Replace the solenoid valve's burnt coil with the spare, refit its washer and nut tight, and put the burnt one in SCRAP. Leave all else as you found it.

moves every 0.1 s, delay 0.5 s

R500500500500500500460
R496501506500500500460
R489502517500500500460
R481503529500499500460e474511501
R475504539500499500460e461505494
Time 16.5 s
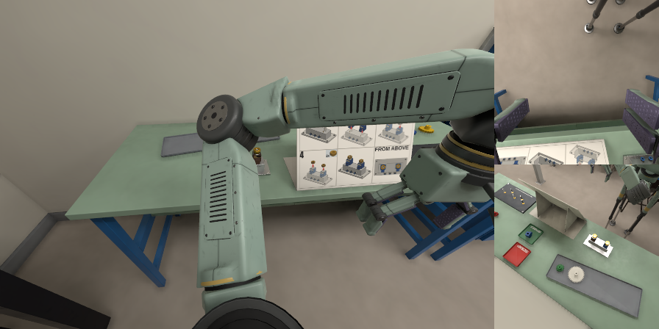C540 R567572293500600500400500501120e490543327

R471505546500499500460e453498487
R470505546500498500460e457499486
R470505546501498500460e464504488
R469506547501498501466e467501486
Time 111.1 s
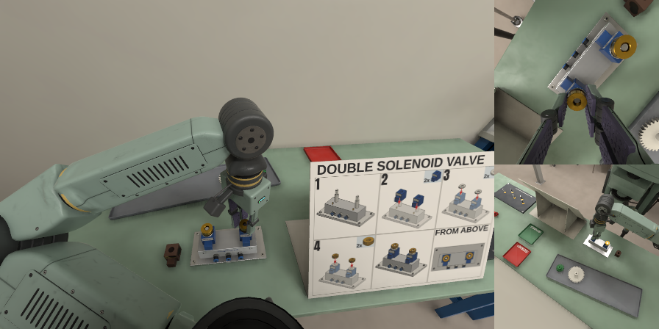C540 R498593307500600500436500577025e417560278

R500500501500486500514
R500500501500470500508e498479484
R500500500500456500500
R500500500500448500500e500464471
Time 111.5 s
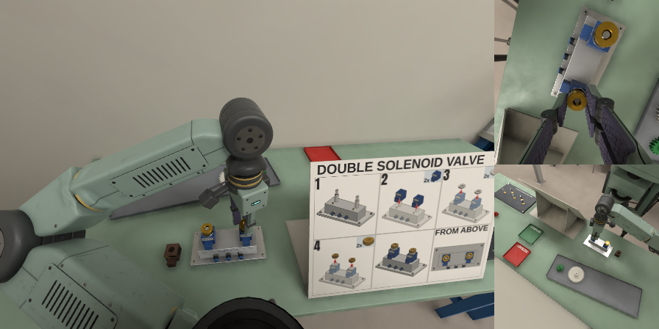C540 R498593307500600500454500589025e418566282

R500500500500445500500
R500500500500445500500e506463470
R500500500501444500500e504476479
R500499500501444500500e501493493
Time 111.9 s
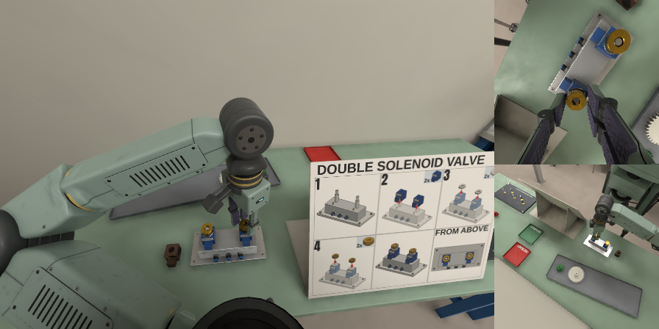C540 R498594308500600500431500572033e417562279

R500500500500444499500e500500498
R500500500500445499500e499502499
R500500500500444500500e500498497
R500500500500445500500e500498497
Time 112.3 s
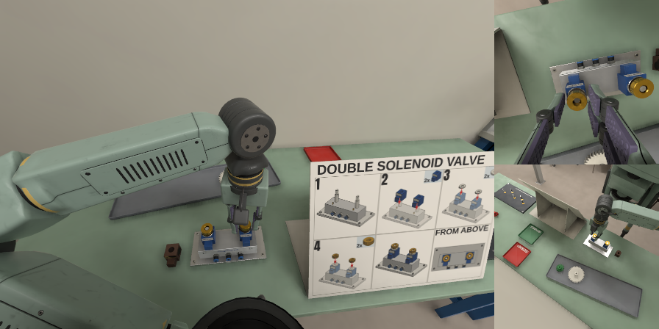C540 R498594308499600500401499488033e419544266

R500500500500445500500e499502500
R500500499500444500500e499501499
R500500500500445500500e500499498
R499500500500445500500e499501500
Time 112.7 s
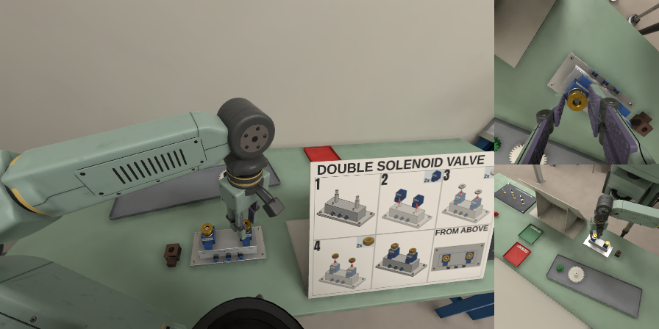C540 R498593308500600500442500419033e419544265

R499500500500444500500e499503502
R500500499500443500500e500500499
R500500500500444500500e500500499
R500500500500444500500e500502502
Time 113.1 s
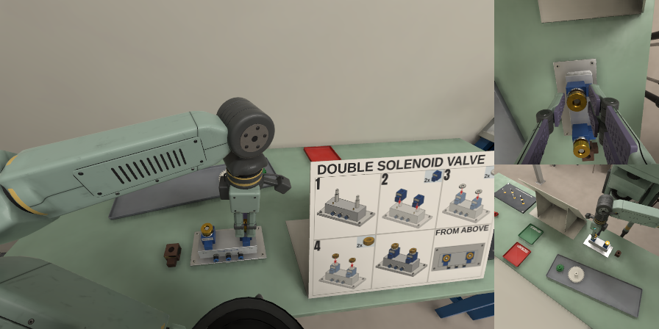C540 R498593307500600500521500402033e419543264

R500500500500444500500e501498499
R500500500500446500500e502496497
R500500500500456500500e500501501
R500500500500471500488e499503503
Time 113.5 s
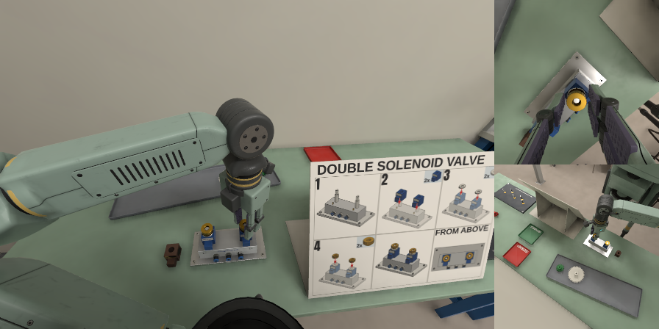C540 R498594307500600500581500441033e419544264

R500500500500496500500
R500500500500522500500
R500500500500541500500
R500500500500552500500e497526522
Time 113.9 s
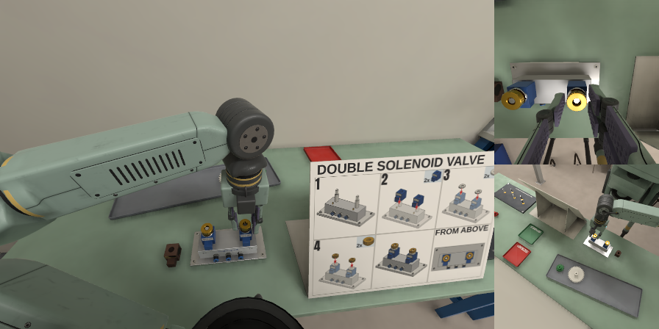C540 R498593307500600500597500523033e419543264

R500500500500556500500e500512511
R500500500500556500500e500506505
R500500500500555500500e500502502
R500500500500555500500e500502502
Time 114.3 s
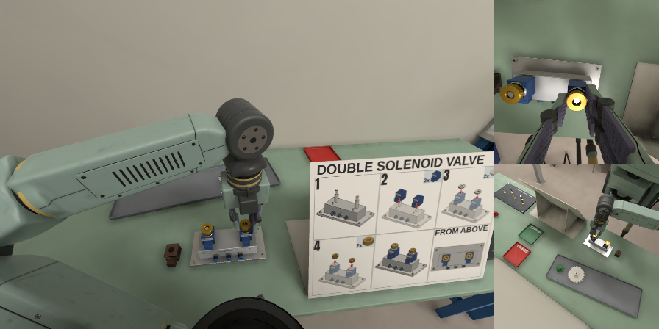C540 R498594307500600500600500501025e417550269

R501500500500556500500e500500501
R501500500500556500500e501498500
R501500500500556500500e500496497
R501500500500555500500e500498499
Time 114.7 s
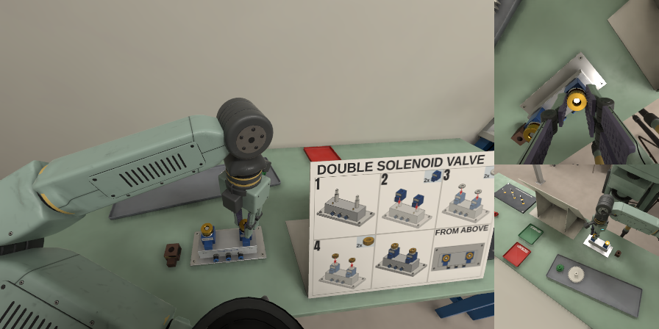C540 R498593307500600500576500435025e417554272

R501500500500555500500e500499500
R501500500500555500500e500502503
R501500500500557500500e500501501
R500500500500555500500e500501501
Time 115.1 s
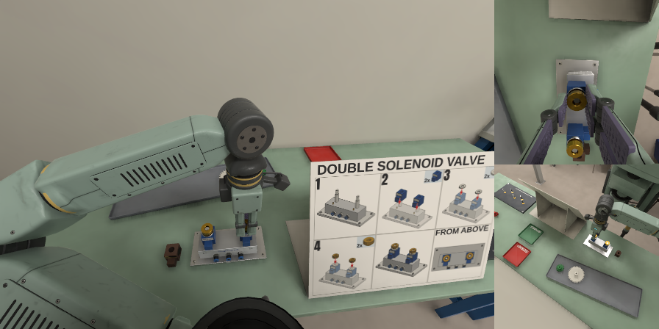C540 R498594307500600500502500400025e417554273

R500500500500556500500e500501501
R500500500500556500500e500499499
R500500500500555500500e501496497
R500500500500556500500e502498500
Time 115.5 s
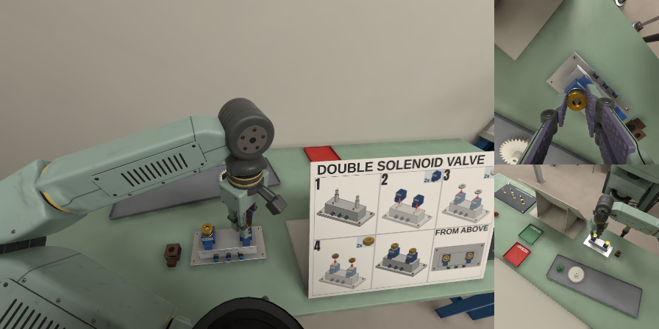C540 R498594307500600500421500439025e417554273

R500500500500556500500e500510508
R500500500500554500500e500522518
R500500500500545500500
R500500500500529500515
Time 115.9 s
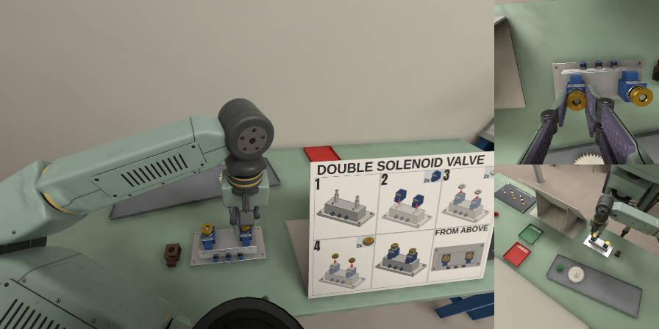C540 R498594307500600500401500517025e417554273

R500500500500504500508
R500500500500478500500e499482486
R500500500500459500500
R500500500500449500500e502465473
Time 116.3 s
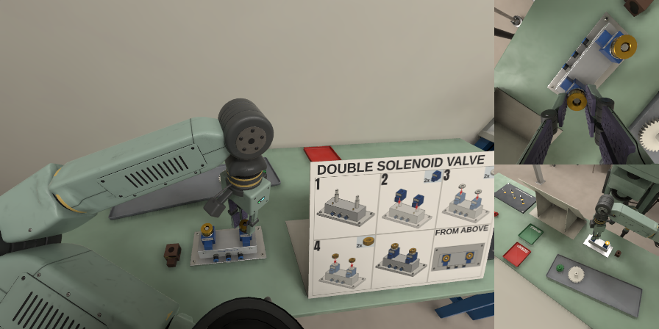C540 R498594307500600500435500576025e417559276

R500500500500446500500
R500500500500443500500
R500500500500445499500e504482483
R500499500500445499500e501496494
